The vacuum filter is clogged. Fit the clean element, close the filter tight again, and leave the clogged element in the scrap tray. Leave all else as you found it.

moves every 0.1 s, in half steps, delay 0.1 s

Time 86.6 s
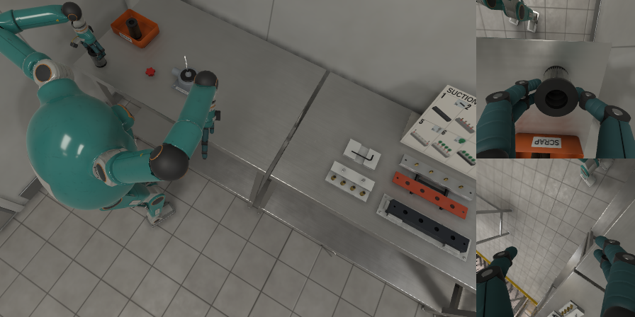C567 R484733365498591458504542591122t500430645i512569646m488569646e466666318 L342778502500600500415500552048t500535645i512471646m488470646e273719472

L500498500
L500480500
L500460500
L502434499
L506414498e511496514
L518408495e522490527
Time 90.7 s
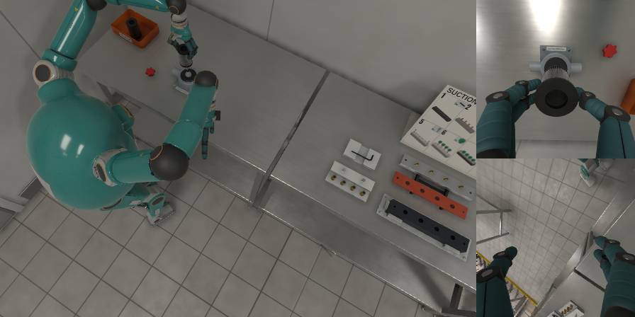C567 R484733365498591458504542591122t500430645i512569646m488569646e466665318 L454748476500600500415500552047t500535645i512471646m488470646e380688485

L500574500
L502556499
L499542498
L499528498
L500522500
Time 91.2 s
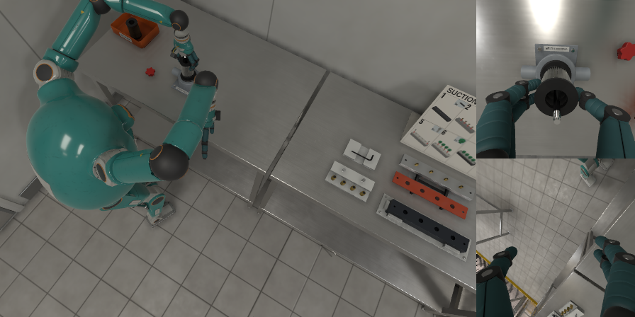C567 R484733365498591458504542591122t500430645i512569646m488569646e466665318 L454762476500600500415500552047t500535645i512471646m488470646e381694488

L500512500
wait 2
Lt500481495i500515496m500516496
L500500500t500499500i500501500m500501500
L500498500t500501500i500499500m500499500
L500494500t500502500i500497500m500497500
L500480500t500503500i500497500m500497500
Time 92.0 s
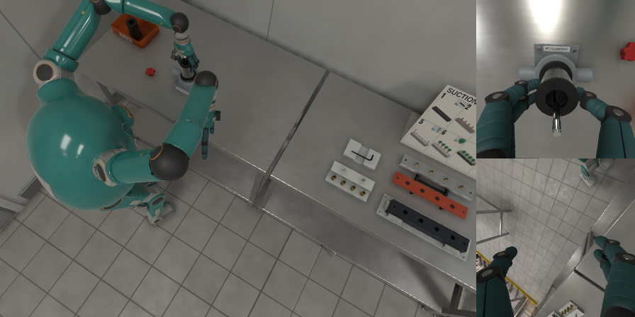C567 R484733365498591458504542591122t500430645i512569646m488569646e466666318 L454763476500600500415500552052t500538645i512469646m488469646e381695488

L500460500t500507500i500490500m500490500
L500436500t500514500i500483500m500483500
L498420501t500510500m500486500
L489412502t500505500i500491500
L472416504
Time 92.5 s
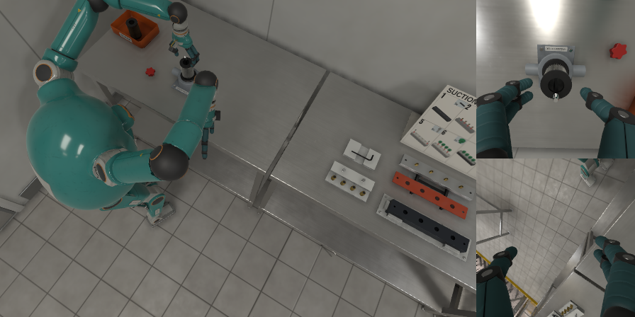C567 R484733365498591458504542591122t500430645i512569646m488569646e466665318 L454748476500600500415500552080t500550645i512453647m488453646e379688486

L444440509
L418466512
L405482515
L405486515e409486525
L410488515
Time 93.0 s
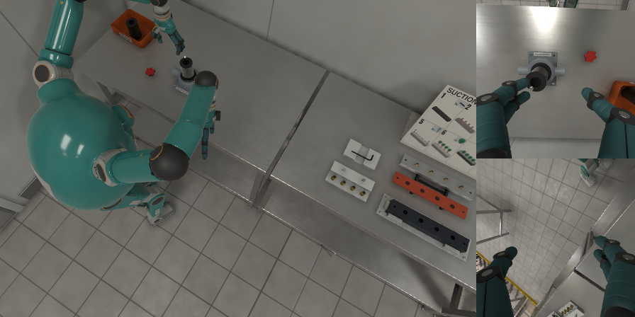C567 R484733365498591458504542591122t500430645i512569646m488569646e466665318 L434736479500600500415500552082t500550645i512451647m488452646e358682492

L418488512
L434492509
L457494506
L479496504
hold
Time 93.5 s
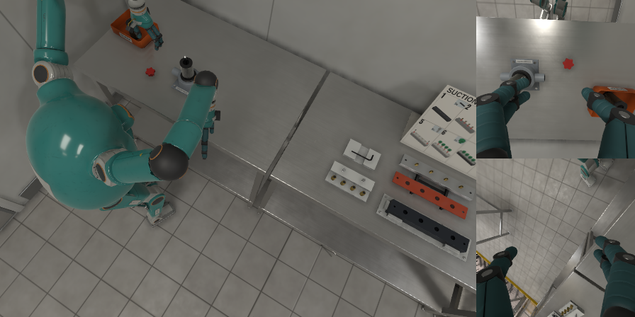C567 R484733365498591458504542591122t500430645i512569646m488569646e466665318 L417733481500600500415500552082t500550645i512451647m488452646e343682495

hold
hold
hold
B500499500
B500498501
B500496501
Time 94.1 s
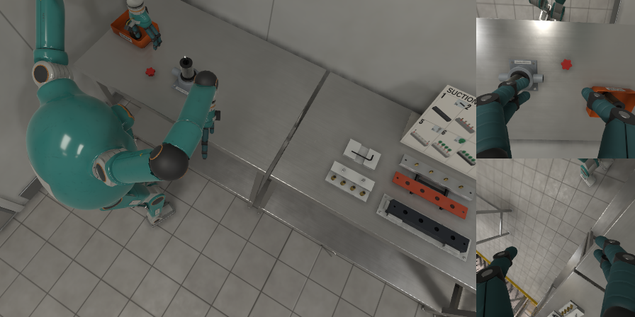C567 R484733365498591458504542591122t500430645i512569646m488569646e466665318 L417733481500600500415500552082t500550645i512451647m488452646e343682494

B499494501
B499492502
B499490503
B499488503
B499487503
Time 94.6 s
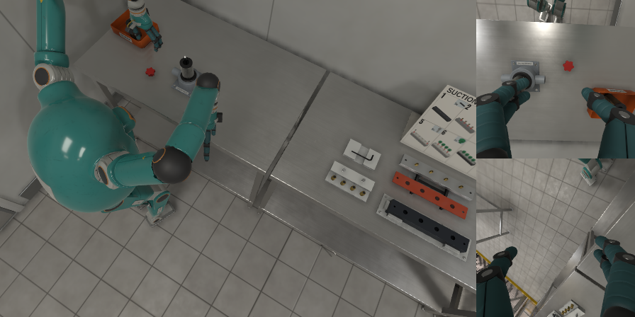C567 R486733362498591458504542591122t500430645i512569646m488569646e470665315 L418733478500600500414500552082t500550645i512451647m488452646e345682490

B499486503
B499484504
B498482504
B498480505
L501500497 B498479505
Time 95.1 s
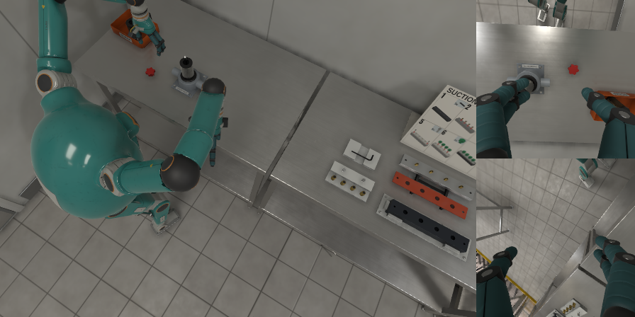C567 R491733357499591458502542591122t500430645i512569646m488569646e476665309 L422733472500600500414500550082t500550645i512451647m488452646e349682482

B498477506
B498476506
B498475506
B498473506
B498472507
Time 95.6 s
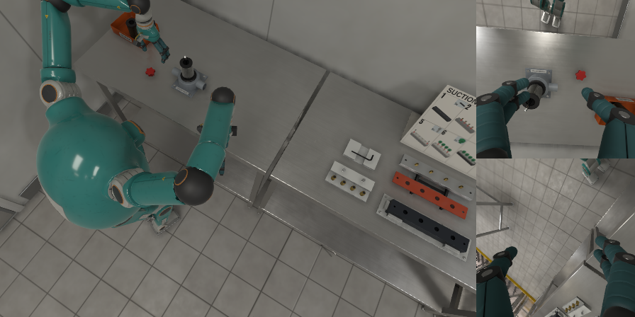C567 R500733349500591458500542591122t500430645i512569646m488569646e485665300 L427733462500600500413500548082t500550645i512451647m488452646e354682471

B498471507
B497469507
B497468508
B497467508
B497466508
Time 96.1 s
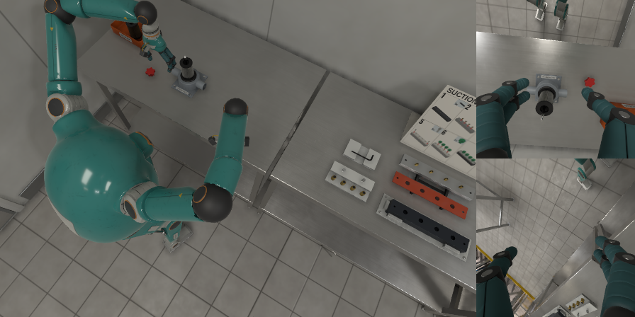C567 R510733339501591458498542591122t500430645i512569646m488569646e497665290 L435733450500600500411500546082t500550645i512451647m488452646e361682456

B497466508
B498465509
B498463509
B497463509
R502500499 B497462509
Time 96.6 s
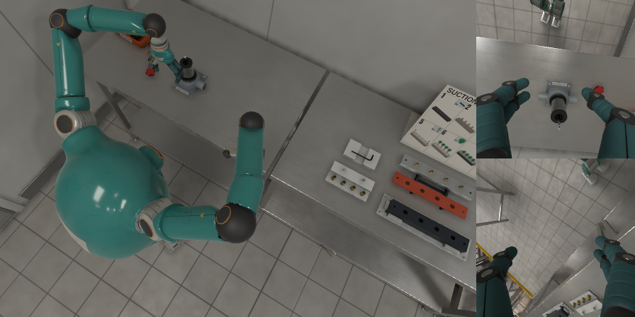C567 R523733328502591458495542591122t500430645i512569646m488569646e512665278 L444733437500600500410500543082t500550645i512451647m488452646e370682440

B497462509
B497461510
B496461510
B496460510
B497460510
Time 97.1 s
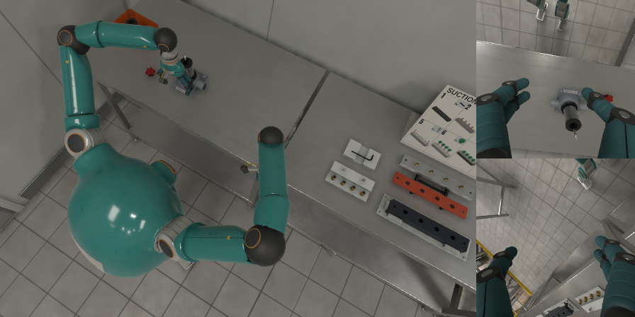C567 R537733316504591458491542590122t500430645i512569646m488569646e528665266 L454733422500600500408500540082t500550645i512451647m488452646e381682422

B497460510
B497460509
B497459509
B497459510
B497460510
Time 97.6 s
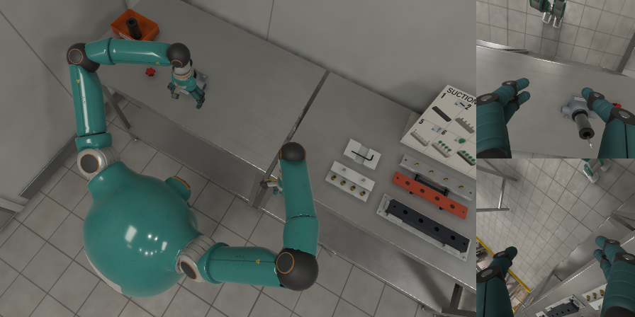C567 R552733304505591458488542590122t500430645i512569646m488569646e545665254 L465733407500600500407500536082t500550645i512451647m488452646e392682405

B497460510
B496460510
B496460510
B497461509
B497462509
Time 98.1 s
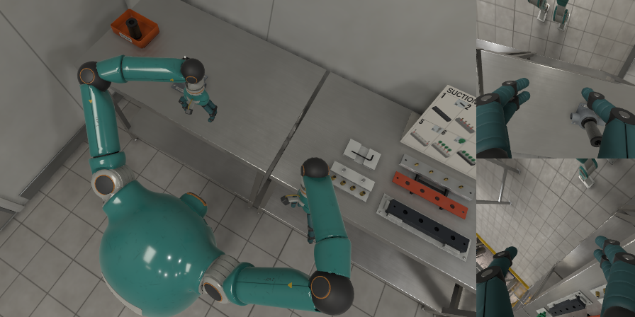C567 R568733293507591459485542589122t500430645i512569646m488569646e563665243 L477733392500600500405500533082t500550645i512451647m488452646e404682388

B497462509
B497462509
B497463509
B497464509
B497465509
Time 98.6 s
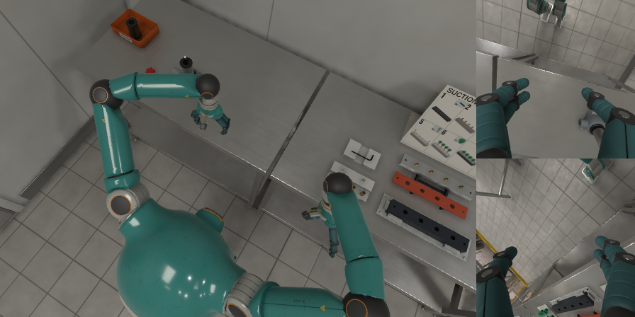C567 R583733283508591459481542589122t500430645i512569646m488569646e579665233 L489733379500600500404500529082t500550645i512451647m488452646e416682372

B497466508
B498467508
B498468508
B497469508
B497470507
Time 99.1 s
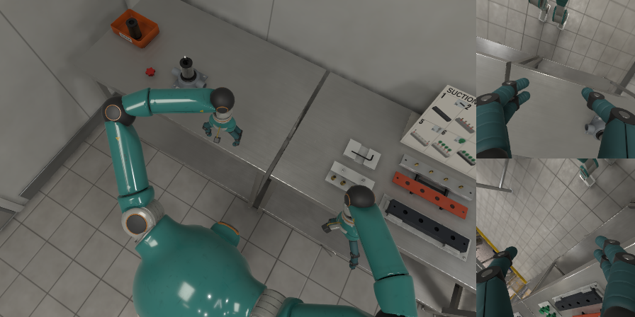C567 R597733275510591459479542588122t500430645i512569646m488569646e594665225 L499733368500600500403500526082t500550645i512451647m488452646e426682359

B498472507
B498473506
B498474506
B498475506
B498477506
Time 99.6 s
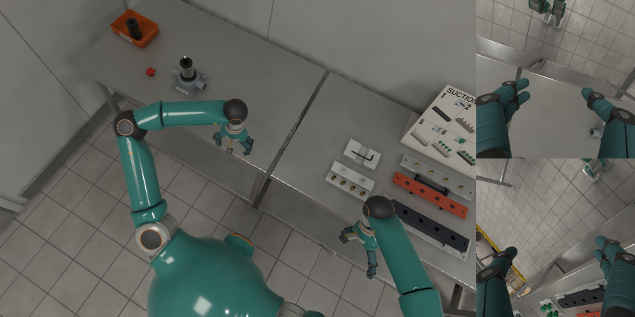C567 R608733269511591459476542588122t500430645i512569646m488569646e607665219 L508733359500600500403500524082t500550645i512451647m488452646e435682349

B498479505
B498480505
B498481505
B499483504
B499485503
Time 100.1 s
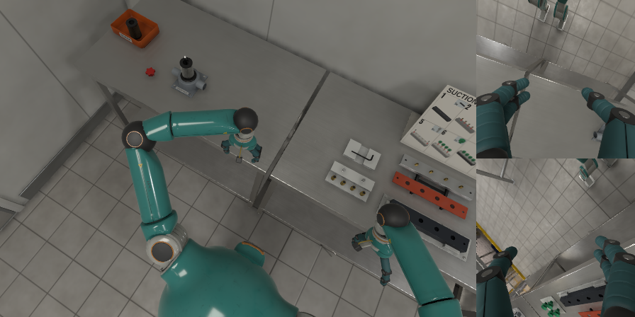C567 R616733264512591460475542587122t500430645i512569646m488569646e616665214 L515733353500600500402500522082t500550645i512451647m488452646e442682341

B499486503
B499488503
B499490503
B499492502
B499493502
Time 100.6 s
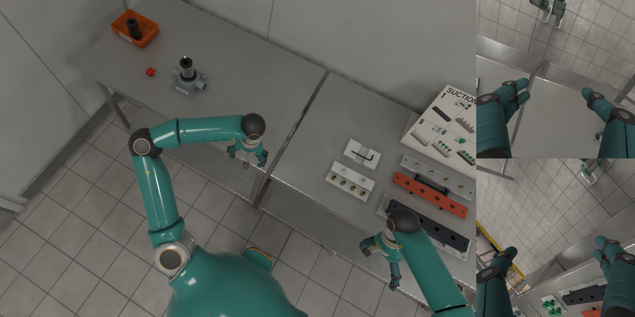C567 R622733262512591460474542587122t500430645i512569646m488569646e621665212 L519733349500600500402500521082t500550645i512451647m488452646e446682337

B500495501
B500497501
hold
hold
hold
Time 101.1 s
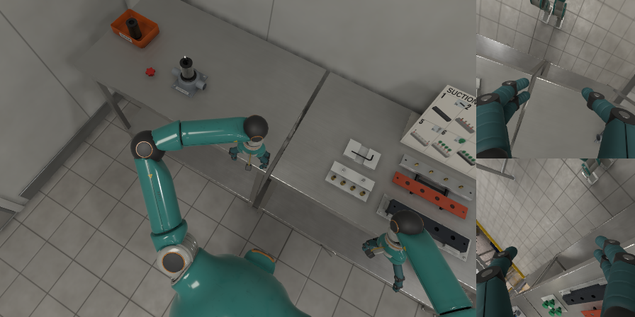C567 R623733261512591460473542587122t500430645i512569646m488569646e622665211 L521733348500600500402500520082t500550645i512451647m488452646e447682336

hold
hold
R494518502498504511500t500495500i500505500m500505500 L481506500
R485538502495508522500e529530515 L461514501
R476560503492512536500e547554522 L436522503
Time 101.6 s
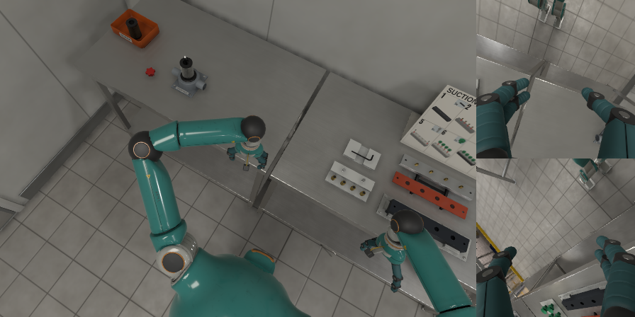C567 R621737261504591458473542587126t500426645i512573646m488573646e625668213 L516735348500600500402500520082t500550645i512451647m488452646e443683335

R469578503490516547500e554568525 L419526504
R464588506489522554500e549568528 L408530504
R460590509490526559500 L404532502
R459590510493532559500 L402532503
R460592511494538558500 L402532503
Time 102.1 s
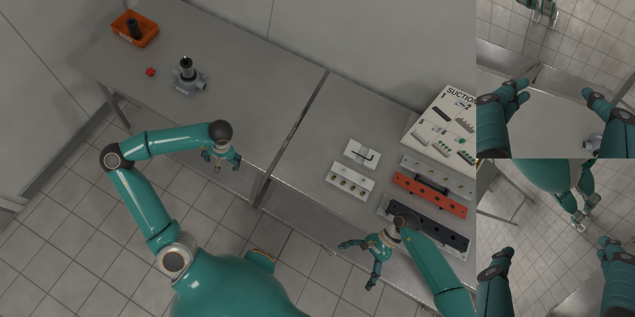C567 R610761263451574454472536589126t500425645i512574646m488574646e637686221 L491743349501600500402501520082t500550645i512451647m488452646e420692328

R463592516496546557500 L402532503
R466592521498554553500 L407536502
R474594526499560548500 L411544502
R485596529501564542500 L414552503
R497598528501566535500 L421562503
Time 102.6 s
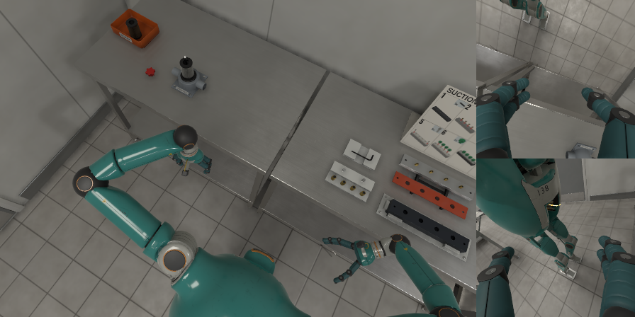C567 R600786270408537491504531595126t500425645i512574646m488574646e646710223 L466754349500600500402501520082t500550645i512451647m488452646e401704313

R504600526501568528500 L431572503
R514600522500568522500 L443582503e470530460
R523598518498566515500e508584460 L454588503
R532596513498566508500e503578456 L467592504
R537594505498564504500 L475598502
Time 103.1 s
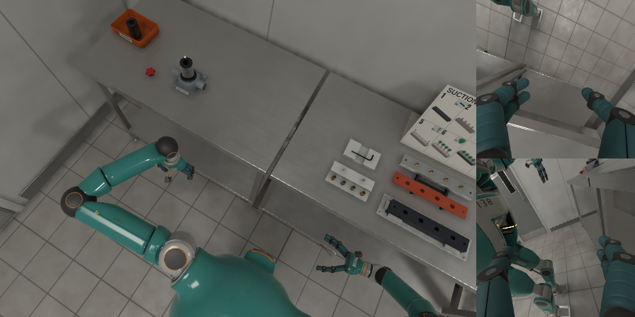C567 R604812276415520549552537577126t500425645i512574646m488574646e649734215 L451778350500600499402500521082t500550645i512451647m488452646e394710303

R542592502497564499500 L484600501
R544590498498564497500 L488602503
R548586493496562493500 L489600502
R551582491495562492500 L489598502
R555578489495566489500e483556461 L489600502
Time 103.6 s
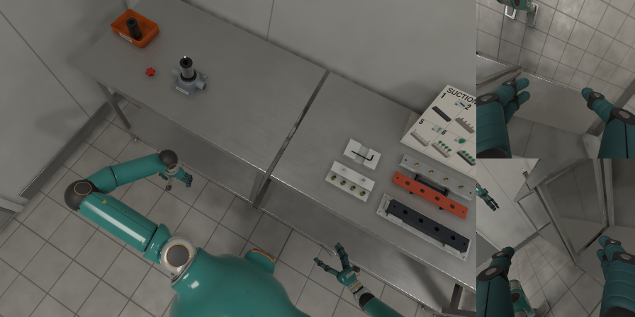C567 R618837276457524587587537533126t500425645i512574646m488574646e646751203 L447806351500600499402500521082t500550645i512451647m488452646e398708310

R557574485493568485500e479556463 L489600502
R560568483491570482500e477554465 L491596501e535516556
R562560482490572480500e475556471 L492588503
R558550482489574479500e472556482 L493570500
R552536486486574478500e472552494 L497544502e513522520
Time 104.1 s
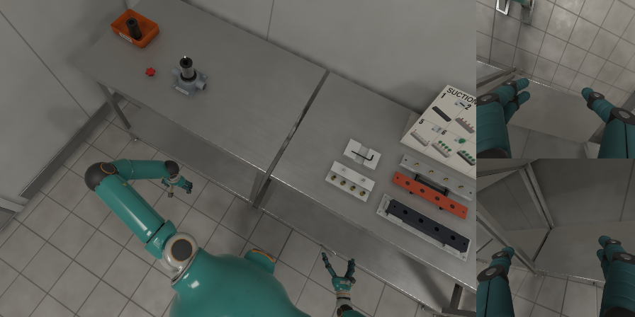C567 R636855271524533591592521468126t500425645i512574646m488574646e640766195 L445830351500600500402500521082t500550645i512451647m488452646e408713325

R540526489481570481500e475548506 L497522499
R528516492479564485500e477546517
R516506499481550488500e482536523
R507500503487534494500
R502498503493518497500
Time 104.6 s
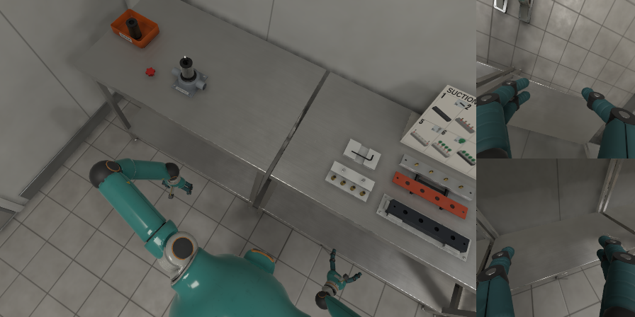C567 R645860268569541560566501424126t500425645i512574646m488574646e634777198 L445833351500600500402500521082t500550645i512451647m488452646e408715326

R499498503
hold
L500500500
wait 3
R499500503
hold
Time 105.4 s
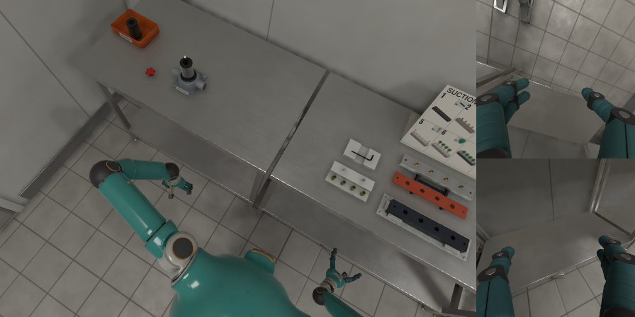C567 R645860268570541558564500423126t500425645i512574646m488574646e634777199 L445833351500600500402500521082t500550645i512451647m488452646e408715326

hold
hold
R500502500 L500502500
R499508498e496512490 L499508498
R497518495498502501500e495524482 L498518497498500501500e497518502
R496524493e496532479 L498524497e496526500
